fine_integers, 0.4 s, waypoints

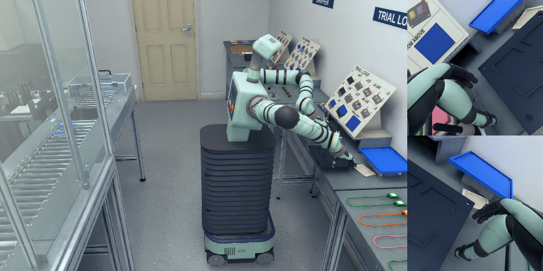R 420 -390 47, -1 25 -97, 100 -6 -2, 58, tips 13 6 105, 18 77 106, 4 77 105. L 406 -140 70, -1 -11 -99, -100 4 1, 63, tips 13 -2 105, 18 -77 105, 3 -78 105. Base. Camera -231 -1599 877, 1 88 -47, 100 -3 -3
41957,-38984,4700,-21414,-20142,-2524,5846,1291,623,10543,1758,7714,10633,372,7744,10516,40609,-13999,6950,21177,-22036,1086,6272,1293,-209,10469,1824,-7730,10517,326,-7752,10535,0,0,0

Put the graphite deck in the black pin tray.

41975,-38930,4770,-21408,-20187,-2505,7020,1287,-233,10414,1761,8048,10498,370,8047,10510,42061,-14658,4939,22116,-20818,1493,6888,1298,190,10421,1820,-8074,10477,331,-8039,10491,9,-83,-1
